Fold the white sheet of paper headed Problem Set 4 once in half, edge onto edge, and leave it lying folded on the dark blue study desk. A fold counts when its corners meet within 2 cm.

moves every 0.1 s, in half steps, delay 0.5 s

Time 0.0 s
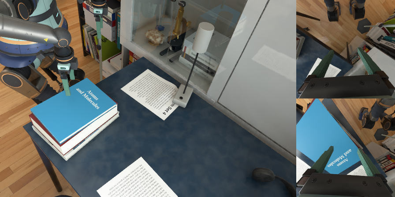C549 R435691420499600500499500600080e376601395 L455687511501600500499500600080e453638583

hold
R502500498
R513500494499496494500
R531502484498492486500
R548500475495486477500
R566498465492482469500e484524488
R581494455490476460500e482534485
R594488449486468456500e482536485
R603480446479462451500e484538486
R607470444471458445500e486542486
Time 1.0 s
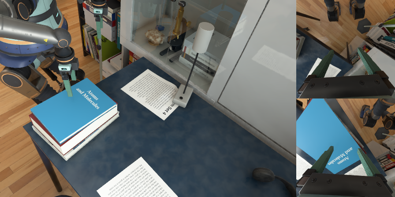C549 R439692418506600500495501600080e375602395 L455687511501600500499500600080e453639583

R606460450463452444500e486546484
R603454458455448445500e494550485
R597450471449444446500e500552486
R588448490445442450500e506548489
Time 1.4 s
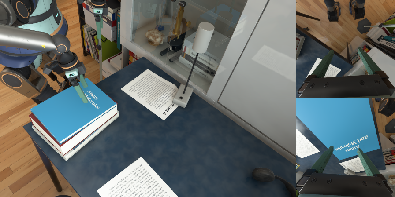C549 R458690408536593496476514596080e372610391 L455687511501600500499501600080e453639583

R578448507440442451500e512548490
R565456525438442455500e516548490
R555460542435442456500e523538493
R541472552437444461500e523536493
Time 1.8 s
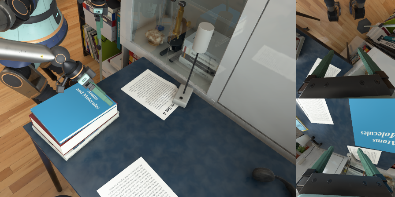C549 R480682398572569493457552574080e370621388 L455687511501600499499501600080e453638583

R530484559438446467500
R522486560442450469500
R512500558449456475500
R505502549457462478500
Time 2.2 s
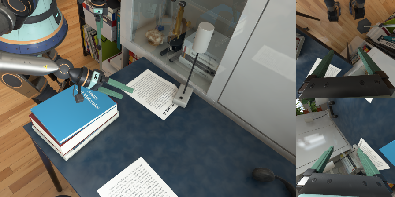C549 R496671401592539506461589522080e374630386 L455687511501600500499500600080e453638583

R500506540466470483500
R499506532475478488500
R499506520485486492500
R499502508492494497500
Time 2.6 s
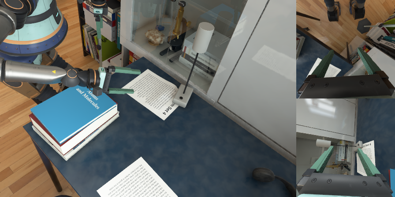C549 R502668414593524530486594469080e379635386 L455687511501600500499500600080e453638583

R500500502498498500500
hold
hold
hold
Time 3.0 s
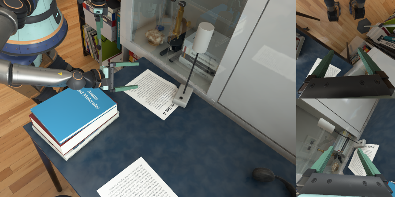C549 R503669422587521543506584447080e382637385 L455687511501600500499500600080e453638583

R500500500
R506506503498498500500
R515516506496494499500
R523528511494492501500
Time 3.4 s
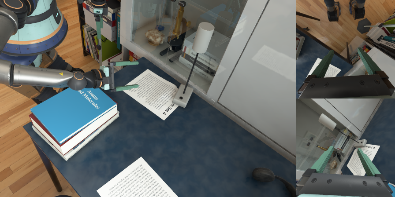C549 R502670422587522545507583445080e383637385 L455687511501600500499500600080e453638583

R530542518490488503500
R537554525485484504500
R542568532483482508500
R545578537476478511500
R545586539472476512500
R545594541467476516500
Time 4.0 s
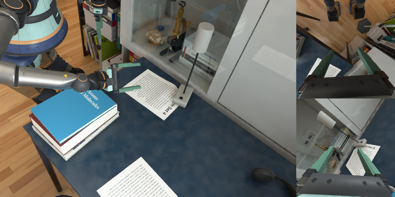C549 R506674424585524548510581443080e389640386 L455687511501600500499500600080e453638583

R541598538463476517500
R538594530457478518500
R538590519453480520500e587504559
R537576507451484517500e580504562
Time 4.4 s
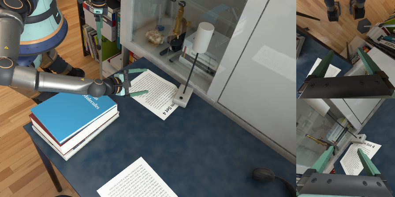C549 R516691433573538557516571431080e406646390 L455687511501600500499500600080e453638583

R537564497451488517500e570500564
R536544487452492513500e560498561
R535528483454494510500
R531512480458496508500
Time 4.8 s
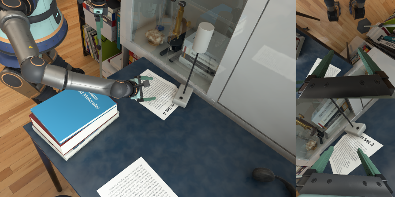C549 R524710439558561554521553418080e425648401 L455687511501600500499500600080e453638583

R527502480465498505500
R523498483471500502500
R514498488482502501500
R507498495
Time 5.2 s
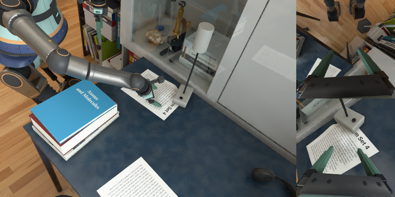C549 R532722438546583533524524406080e439648415 L455687511501600500499500600080e453638583

R502498498498500500500
hold
hold
R500502500500500500465
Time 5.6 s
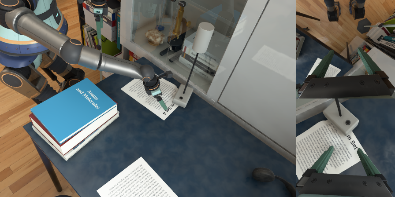C549 R537723434542590513525502403080e445646423 L455687511501600500499500600080e453638583

R500504502
R497508504
R497510504
R498510502
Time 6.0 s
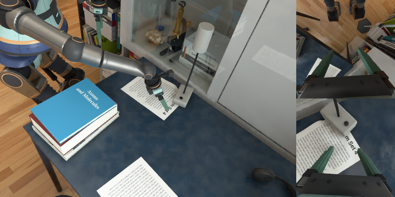C549 R538722434542590511525500403080e445645423 L455687511501600500499500600080e453638583

R498510502
R498510502500498500500
R498510502
R497510504
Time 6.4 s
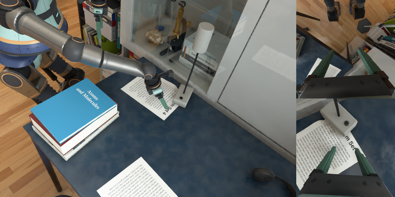C549 R537723434542590511525500403054e445646423 L455687511501600500499500600080e453638583

R497510504
R498510502
R500510502
R500510502
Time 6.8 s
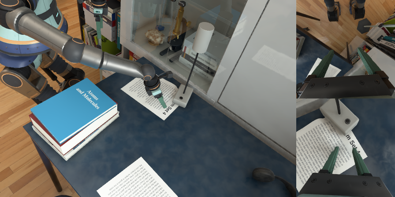C549 R537726434542590511526500403045e445647423 L455687511501600500499500600080e453638583

R500510500
R500510500
R500512500
R500500500
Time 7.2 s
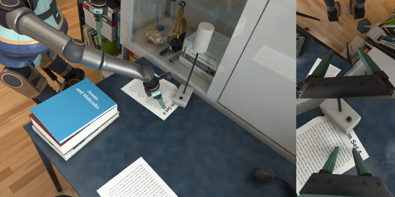C549 R537728435542590511526500403045e445648424 L455687511501600500499500600080e453638583

hold
hold
hold
hold
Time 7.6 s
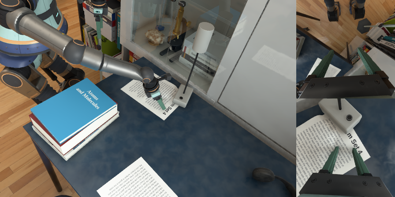C549 R537729435543590511526500403045e445649424 L455687511501600500499500600080e453638583

hold
hold
R496502497
R490504497
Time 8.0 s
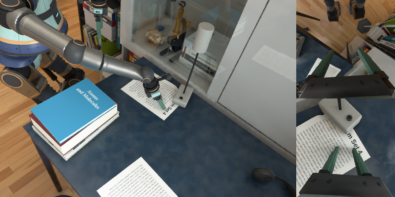C549 R537729435542590511526500403045e445649424 L455687511501600500499500600080e453638583

R481508491
R474508486
R468510485
R466510485
R473510488
hold
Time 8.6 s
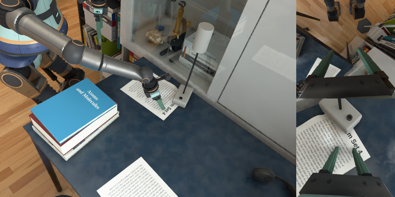C549 R535729434543590512526500403045e444648422 L455687511501600499499501600080e453638583

hold
hold
hold
hold
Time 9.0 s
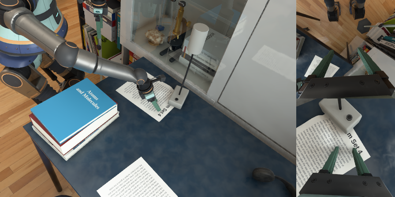C549 R529729432543589512526500403045e440645415 L455687511501600499499501600080e453638583

R501490504500512498515
R502482512501524494500
R511478520501530492500
R513486524501530492500
R518492529501530492500
R520494531501530492500e518502527
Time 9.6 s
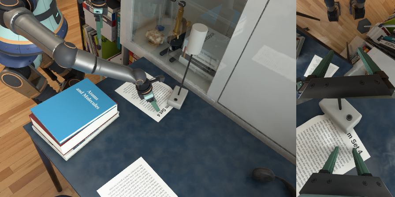C549 R529729432543589511525500403045e439644415 L455687511501600500499500600080e453638583

R521496535501530492500
R521500535503532490500
R527504538503532490500
R531508541501530492500
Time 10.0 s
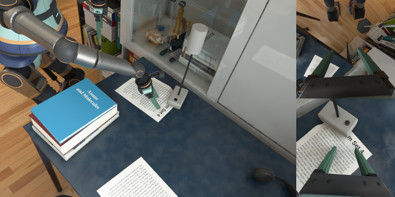C549 R531726436550587501503500400060e442639418 L455687511501600500499500600080e453638583

R534510545501530492500
R534510543501528492500
R529508526501518494500
R521508505
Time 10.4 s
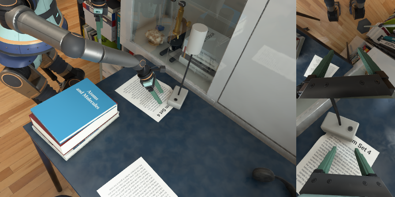C549 R536725443554583491481502402060e447641426 L455687511501600500499500600080e453639583

R517506492
R517506494500500500500
R510504497
hold
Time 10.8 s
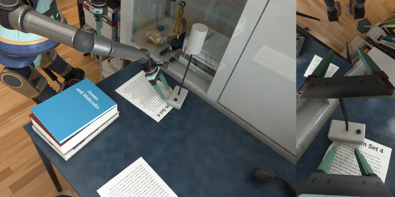C549 R543727453556581480461504408060e452647440 L455687511501600500499500600080e453639583

hold
hold
hold
L497504495499498504500
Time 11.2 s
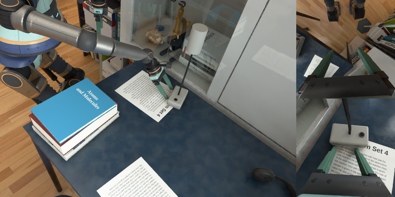C549 R547728452556580479460504409060e452650444 L455687511501600500499500600080e453639583

L488512488496494514500e500504500
L477522479492486527500e500508500
L468530467488480539500e499518496
L464532454485472548500e499526492
L466530443482462554500e499526492
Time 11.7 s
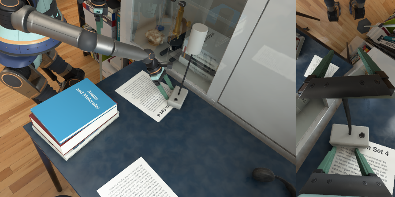C549 R547728452556580479460504409060e452650444 L454688511499600499498501600080e453639583

L476524430479450562500e499530490
L493514418477442563500e497532492
L517512411479432564500e495536491
L545514411479424562500e495538489
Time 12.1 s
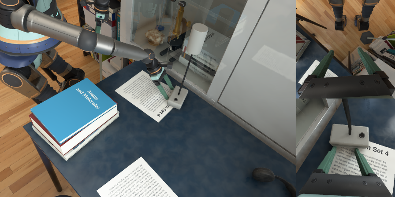C549 R547728452556580479460504409060e452649445 L448693504474596490483506598080e453642581

L576518422482420556500e495538489
L602524436486420553500e491536491
L620530454490420545500e493532491
L627538474492422539500e493530495
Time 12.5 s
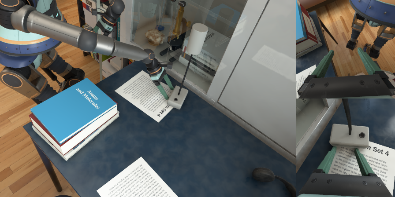C549 R547728452556580479460504409060e452650444 L446697487444572458441501581080e453649579

L620540493495432532500e493528495
L606540505497442524500e492524497
L587534510497454518500e492518499
L559526512498468512500e496512499
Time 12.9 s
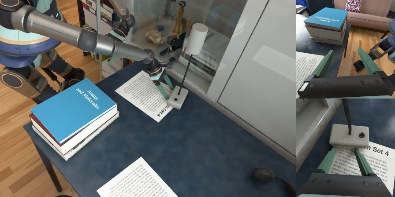C549 R547728452556580479460504409060e452650444 L467702473457545422410477536080e451656576

L531514506501482506500
L512506504
L502500500500498500500
hold
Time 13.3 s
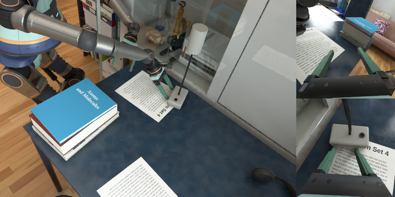C549 R547728452556580479460504409060e452650444 L489710473487537408409459497080e450661575

hold
hold
L501500496498498498500
L504498488497496495500
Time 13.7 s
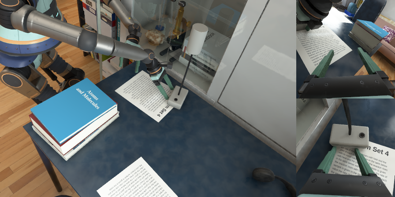C549 R547728452556580479460504409060e452650444 L493712474493537407411457489080e449662575

L507496477493492491500
L511496467490486486500
L515494464488480484500
L519492462490476482500
L521492463493472481500e489524494
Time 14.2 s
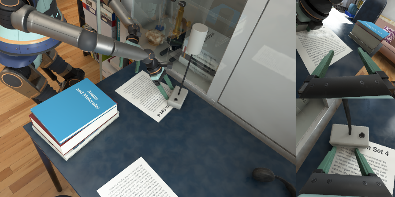C549 R547728452556580479460504409060e452650444 L494712473495535407410458489080e449663575

L523494467495468481500e487528494
L525498477498466484500e483534494
L524502487504464484500e479538493
L521508497510462487500e477538493
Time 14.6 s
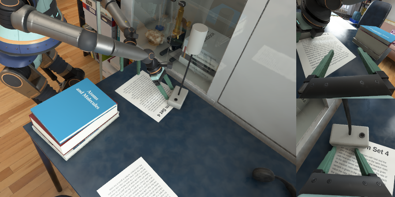C549 R547728452556580479460504409060e452650444 L497711466511528405408467479080e447668574

L517514506515462492500e475538492
L510524516520466499500e475538492
L503528523522470501500e475534494
L496530528524474503500e475532494
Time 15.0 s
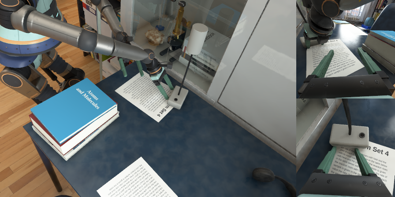C549 R547728452556580479460504409060e452650444 L502710460538524411412479457080e443675573

L490530529525480506500e475528494
L486528528525486510500e479524495
L484524526521488509500e482518495
L485520522517492508500e486514496
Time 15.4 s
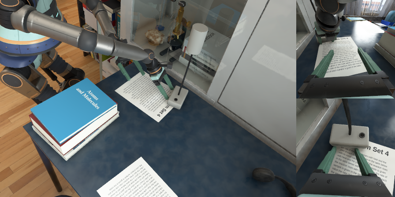C549 R547728452556580479460504409060e452650444 L504714463559534427426488434080e438682571

L488516516513496506500e490510497
L493510509508498503500e494506497
hold
L500500502
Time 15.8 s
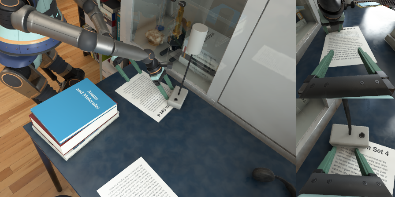C549 R547728452556580479460504409060e452650444 L501720469565549442435497424080e434687570

hold
hold
hold
R502498500 L502504498
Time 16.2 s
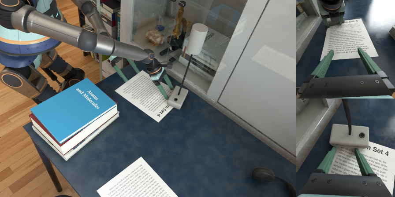C549 R547728452556580479460504409060e452650444 L499722472565554446436500423080e432689570

R502494500 L505508497
R502492498 L505508495
R503492496 L503508496
L503508496
R502498498 L505508497
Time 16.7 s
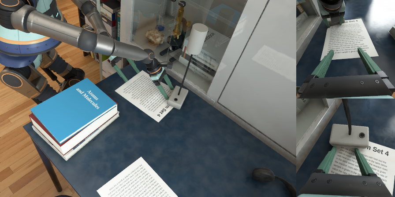C549 R547728452556580479460504409060e452650445 L500722472565554446436500423080e432689570

L505508495
R502500500 L505508497
L502510498
L500512500
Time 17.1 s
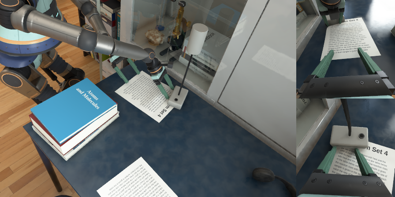C549 R548727452556580479460504409060e452649444 L500724471565554446436500423080e432689569

L500512500
L500510500
L500512502502498502500
L500500500500500500500
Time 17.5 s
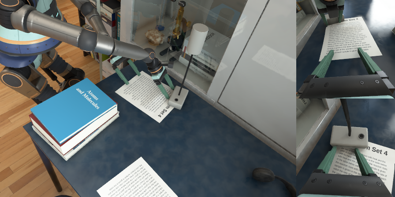C549 R548727451556580479460504409060e452649445 L501726470565554446436500423080e432689567

L500500500502500500500
hold
hold
hold
